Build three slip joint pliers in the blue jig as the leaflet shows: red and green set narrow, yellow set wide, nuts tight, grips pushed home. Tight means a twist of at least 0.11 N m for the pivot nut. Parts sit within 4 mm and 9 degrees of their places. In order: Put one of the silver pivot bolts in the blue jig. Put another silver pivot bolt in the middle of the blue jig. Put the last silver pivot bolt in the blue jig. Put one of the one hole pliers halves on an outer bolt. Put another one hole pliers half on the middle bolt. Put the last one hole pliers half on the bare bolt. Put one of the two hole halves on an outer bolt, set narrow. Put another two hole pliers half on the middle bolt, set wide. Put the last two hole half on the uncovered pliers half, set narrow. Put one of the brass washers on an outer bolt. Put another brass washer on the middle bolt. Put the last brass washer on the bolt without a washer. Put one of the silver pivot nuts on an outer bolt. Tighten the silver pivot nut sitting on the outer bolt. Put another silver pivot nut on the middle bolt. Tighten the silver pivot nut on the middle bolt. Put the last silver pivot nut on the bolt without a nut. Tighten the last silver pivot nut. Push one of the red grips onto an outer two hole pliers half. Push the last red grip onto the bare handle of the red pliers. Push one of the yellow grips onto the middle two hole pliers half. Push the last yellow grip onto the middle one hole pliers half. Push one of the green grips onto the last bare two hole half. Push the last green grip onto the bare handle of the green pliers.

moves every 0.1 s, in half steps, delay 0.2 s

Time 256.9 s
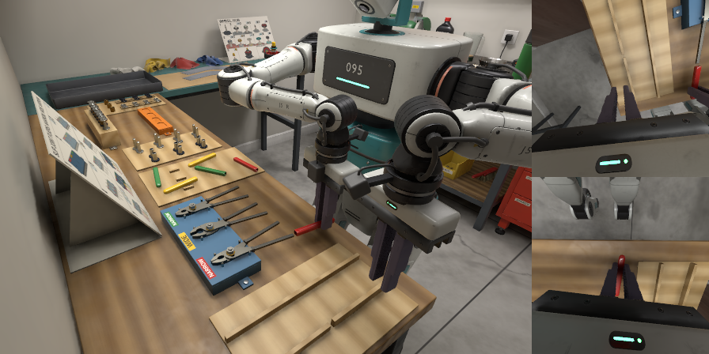C532 R534625394500600500546500411014e483561450 L547607338500600500453500588015e622548331

R491500496
R497500498
hold
hold
R479500491
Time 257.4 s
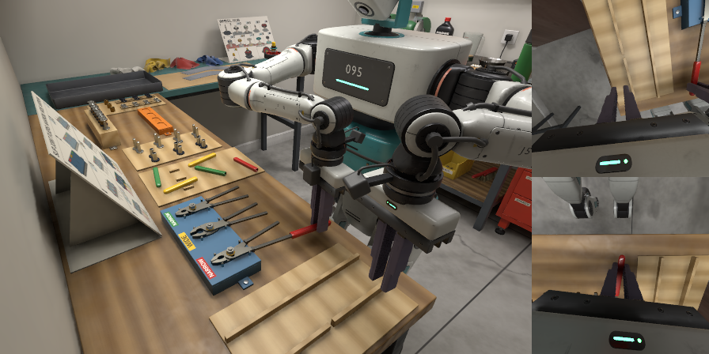C532 R532625393500600500545500411014e483561450 L547607338500600500453500588015e622548331

R456500479
R442500472500498500500
R438500471
R445500474497498501500
R455500478
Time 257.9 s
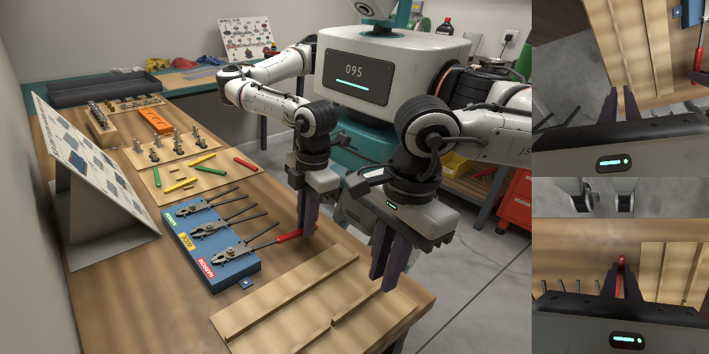C532 R520625387500600501546500411014e481561451 L547607338500600500453500588015e622548331

R468500484
R479500489
R484500492
R485500493
hold
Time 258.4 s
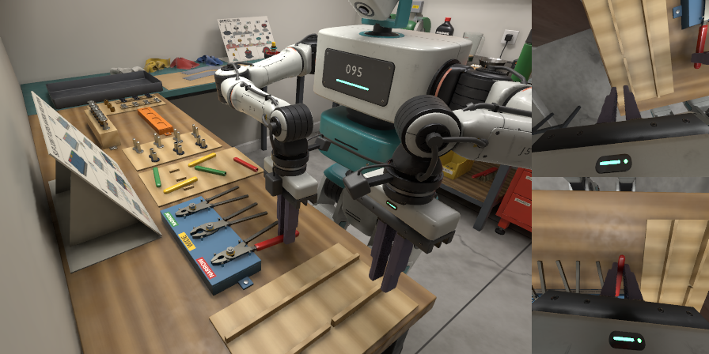C532 R512625383500600500546499411014e481560452 L547607338500600500453500588015e622548331

hold
R498500499
R502500501
hold
hold
hold
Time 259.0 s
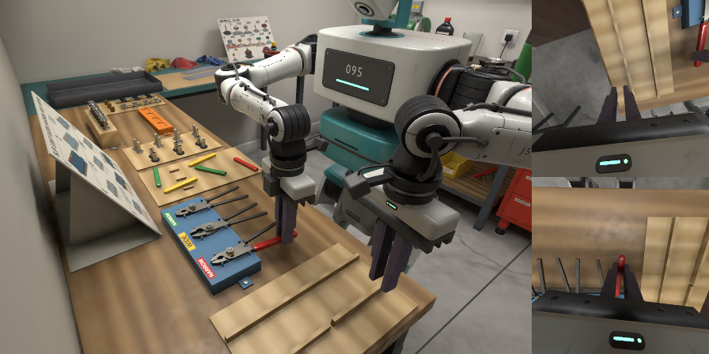C532 R511625383500600499546499411014e481560452 L547607338500600500453500588015e622548331

R502500501502500501515
R502500501502500501507
hold
hold
hold
hold
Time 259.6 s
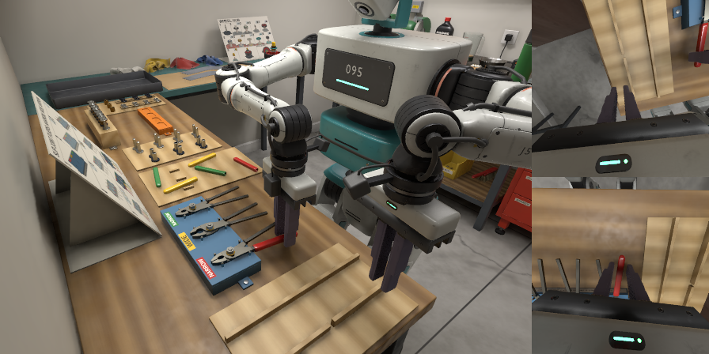C532 R512625383500600500546500411026e481560451 L547607338500600500453500588015e622548331

hold
hold
R499472502
R496448509500506500500
R489456536500528500500
R481474559500550500500e457490551
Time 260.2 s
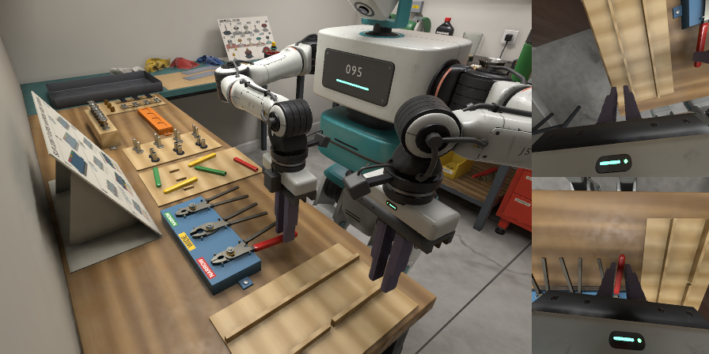C532 R511619384500600500545500411021e480558452 L547607338500600500453500588015e622548331

R479486562500562500500e458494554
R483496556501568498500e468502546
R486500551501572498500e473506542
R485500550503572499500e476504541
R485502550503572499500e477506542
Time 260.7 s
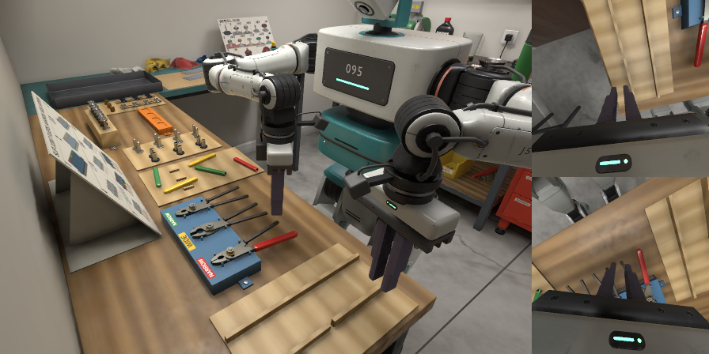C532 R506615399500600499488499401021e470557465 L547607338500600500453500588015e622548331

R485500550501570498500e478502541
R485500550501570498500 Le500506500
R483498548502572501500
R485500550502572501500
R486504551503570499500
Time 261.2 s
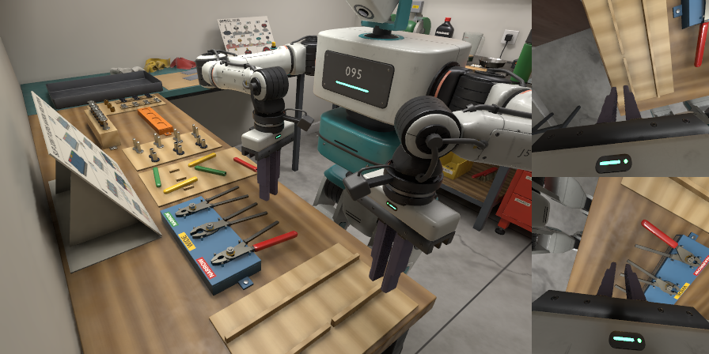C532 R502615413499600499427499431021e464557478 L547607338500600500453500588015e622548331

R486500548501570498500
R486500548501572498500
R485500550501572498500
R483500548500570500500
R483500548502570501500
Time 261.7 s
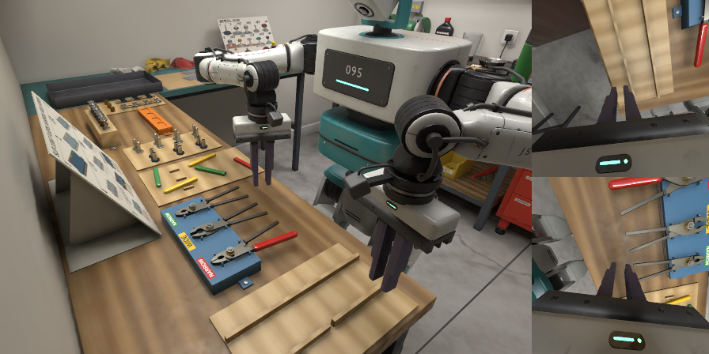C532 R498616427500600500400500494021e460559492 L547607338500600500453500588015e622548331

R485500550503572499500
R485500550501572498500
R485500550500570500500
R485500550500570500500
R485500550501570498500
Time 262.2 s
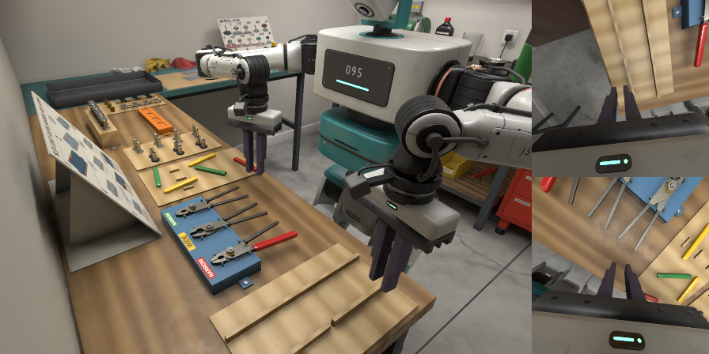C532 R493616441500600499419500558021e459559507 L547607338500600500453500588015e622548331

R485500550501570498500
R486500548503572499500
R486500548502572501500
R485500550500570500500e515490565
R485500550500570500500e518488564
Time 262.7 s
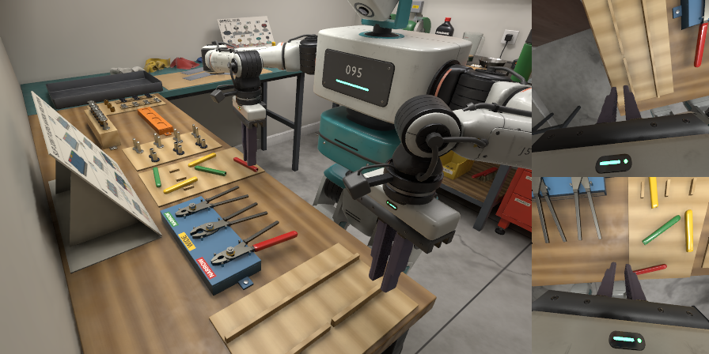C532 R489616454500600500475500597021e462559523 L547607338500600500453500588015e622548331

R485500550501570498500
R486502548501570498500
R483506548500570500500
R482512553502568501500
R484518554500562500500
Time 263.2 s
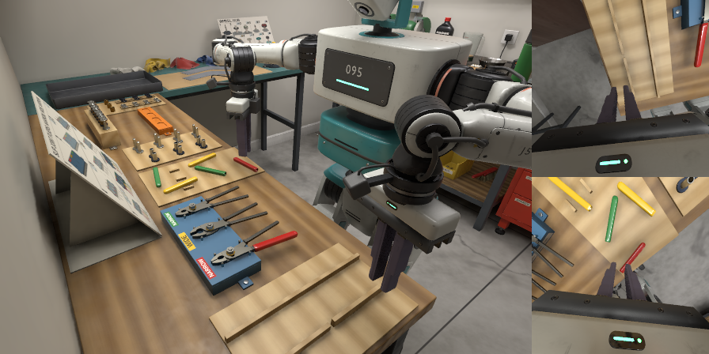C532 R484616468500600499542501591021e468557542 L547607338500600500453500588015e622548331

R487528542500542500500
R491534528502522501500
R496522514
R498506503500502500500
hold
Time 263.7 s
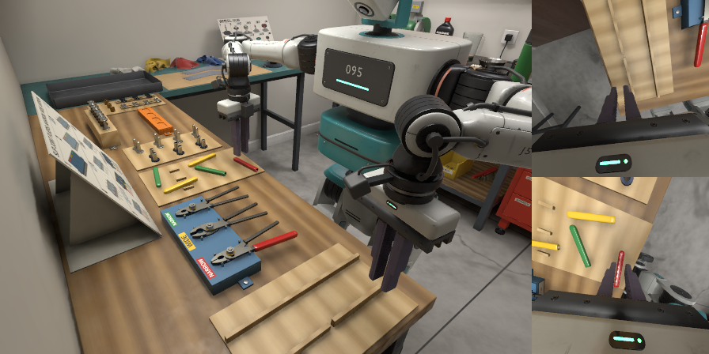C532 R481623478500600500570500571021e476557553 L547607338500600500453500588015e622548331

hold
R500516500
R500532500
R500536500
R498532499
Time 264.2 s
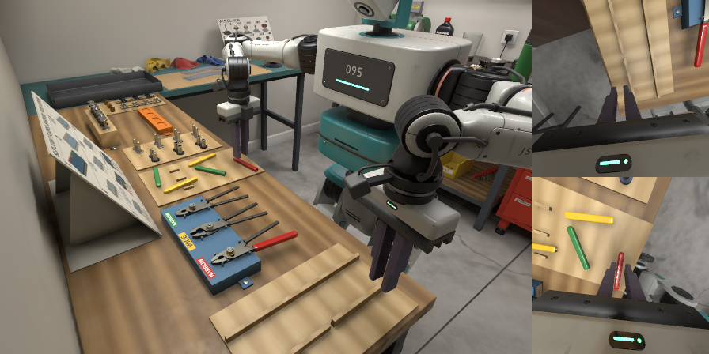C532 R481626478500600500570500571021e476558553 L547607338500600500453500588015e622548331

R500518500
hold
hold
hold
R498500499500500500479
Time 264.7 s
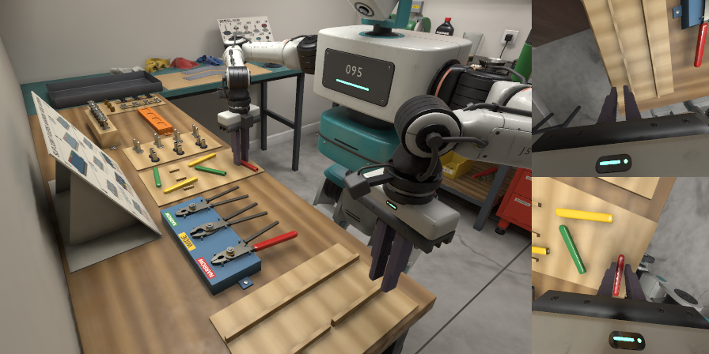C532 R481631478500600500570500571021e476559553 L547607338500600500453500588015e622548331

hold
hold
hold
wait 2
R501472498
R503446495500496500500
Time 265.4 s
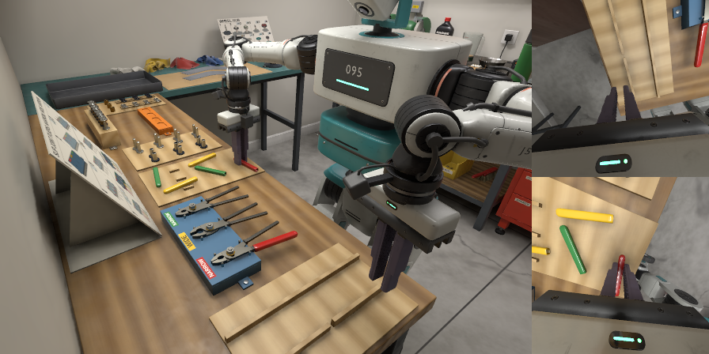C532 R481630478500600500570500571014e476559553 L547607338500600500453500588015e622548331

R516442479500482500500
R527450463501464498500e464490448
R527468458501446498500
R523486465500434500500
R520496470500428500500
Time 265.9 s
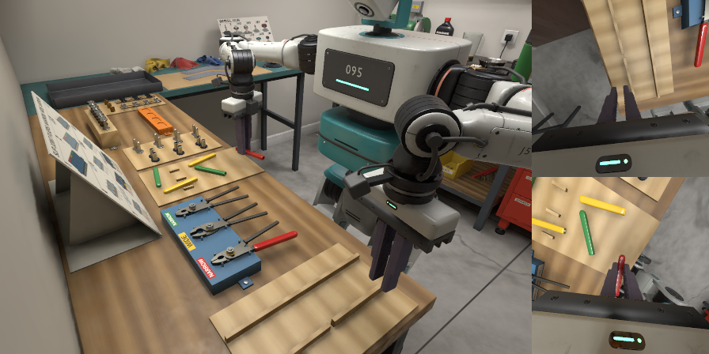C532 R486617471500600500549500587014e470557544 L547607338500600500453500588015e622548331

R520498470500428500500
R520498470500430500500
R520498470500430500500
R520500470500428500500
R520500470498428499500
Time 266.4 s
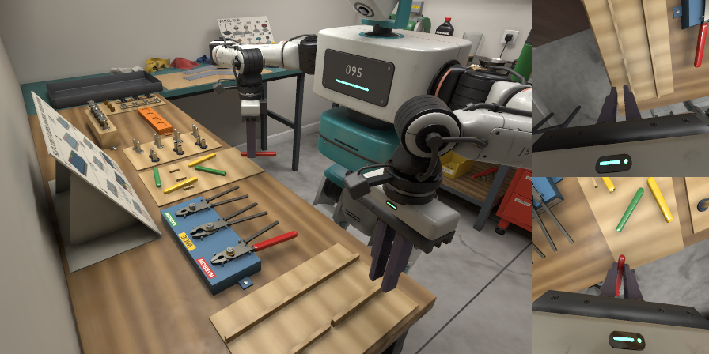C532 R491617463500600500482500598014e464559532 L547607338500600500453500588015e622548331

R520500470498430499500e489498457
R520500470500430500500
R520500470500428500500
R520500470500428500500
R520500473500428500500
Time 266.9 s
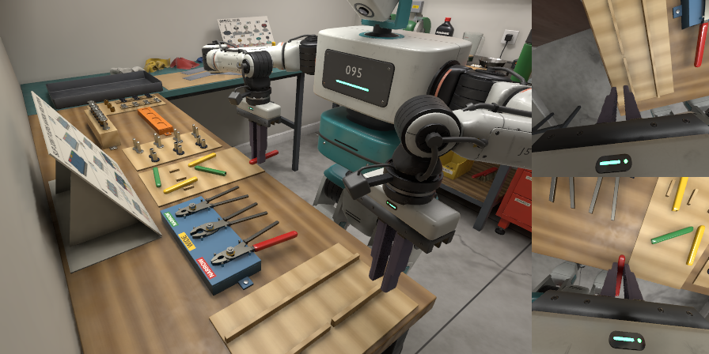C532 R497617454500600500423500564014e461559519 L547607338500600500453500588015e622549331

R520500473500428500500
R520500470500430500500
R520500470500430500500
R520500470497428501500e501496458
R520500470497428501500e501494462
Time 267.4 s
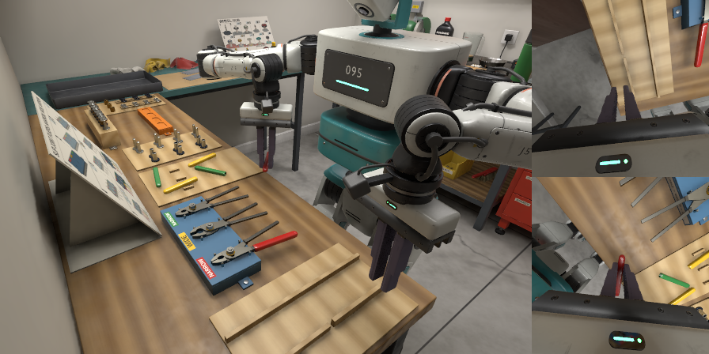C532 R503617446500600501400500500014e459561506 L547607338500600500453500588015e622549331

R519500471500428500500
R519500471500428500500
R520500470500430500500
R520500470500430500500
R520500470500428500500
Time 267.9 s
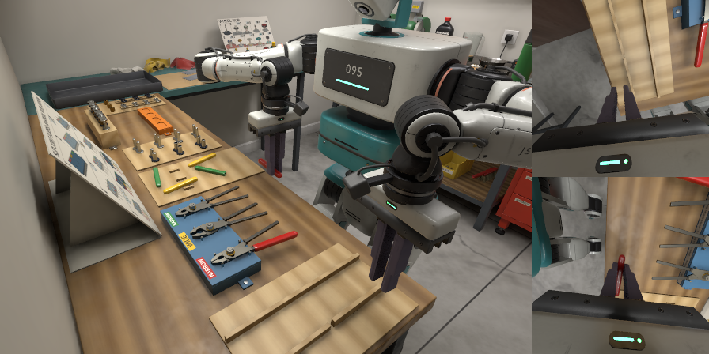C532 R508617438500600500423500436014e460560494 L547607338500600500453500588015e622548331

R520500470498428499500
R520500470498428499500
R519500471497428501500
R519500471499428502500
R520500470500430500500
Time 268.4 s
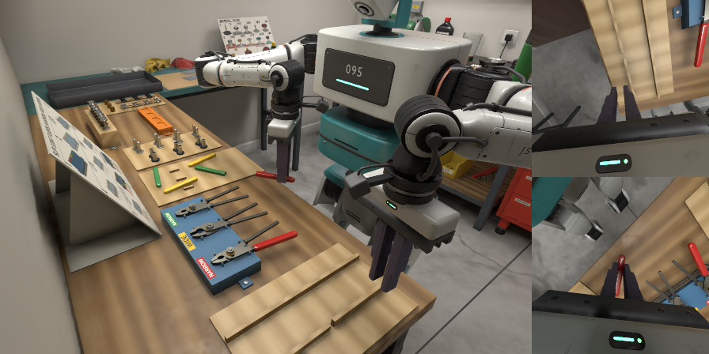C532 R514617428500600500490500401014e463560483 L547607338500600500453500588015e622548331

R520500470500430500500
R520500470498428499500
R523502465498428499500
R527506458500434500500
R529514452499456502500
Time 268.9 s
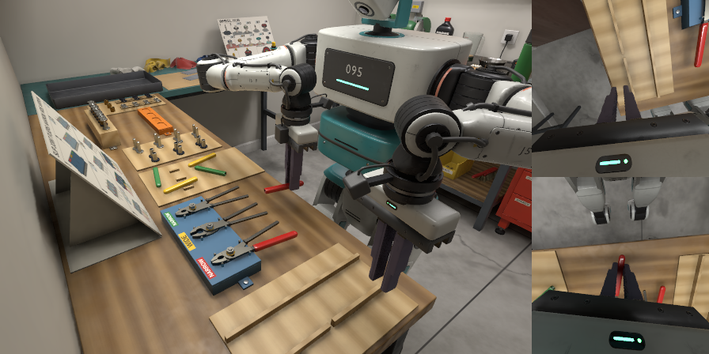C532 R519617420500600500550500413014e466560473 L547607338500600500453500588015e622548331

R527524448497478501500
R514534464498492499500
R501536484
R498522496
R498506499
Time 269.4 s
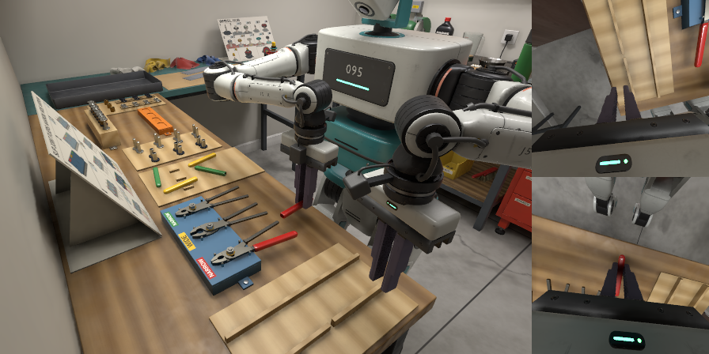C532 R524624410500600500568500426014e472563464 L547607338500600500453500588015e622548331

hold
R500500500
R498500499
R492500497500498500500
R487500494
R487500491
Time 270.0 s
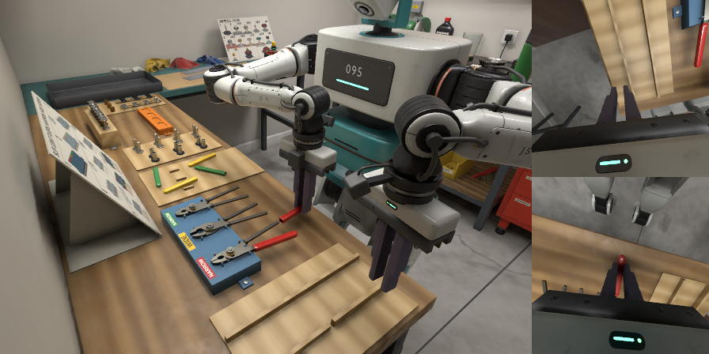C532 R523625409500600500568500427014e472564464 L547607338500600500453500588015e622548331

R488500490
R493500493
R497500498500498500500
hold
hold
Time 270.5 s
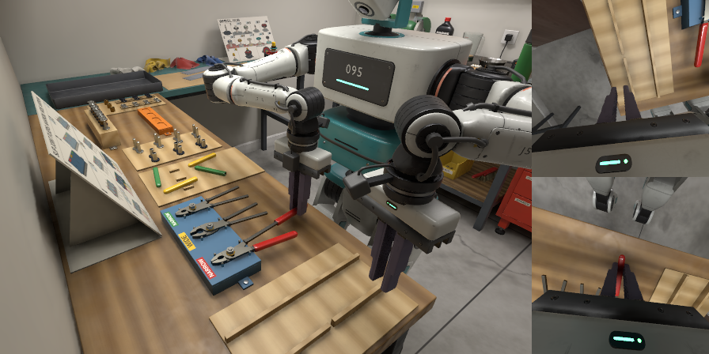C532 R521625408500600500569500427014e471564465 L547607338500600500453500588015e622548331

R484500485
R466500468
R455498456
R451498451
R455500456e505486489
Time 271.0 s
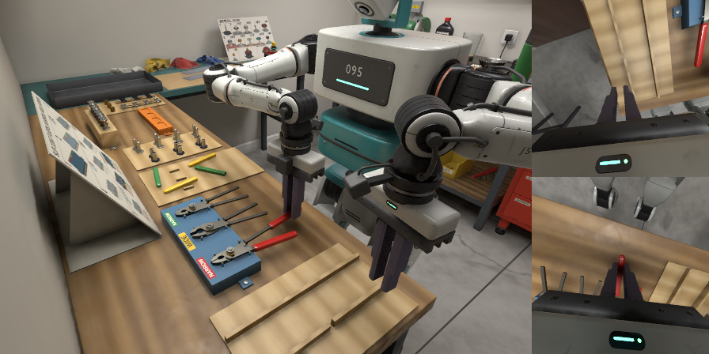C532 R514625402500600500569500427014e472563464 L547607338500600500453500588015e622548331

R462500466
R475500476
R484500485
R487500487
R489500488
